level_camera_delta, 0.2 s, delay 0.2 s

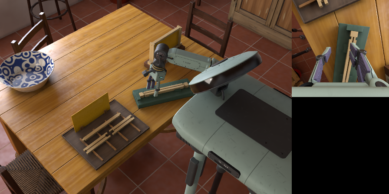R 53 1299 1246, -14 99 -9, -42 3 91, 54. Camera 1406, 1 74 68, 100 -1 0

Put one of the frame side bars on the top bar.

R430508430488485519500
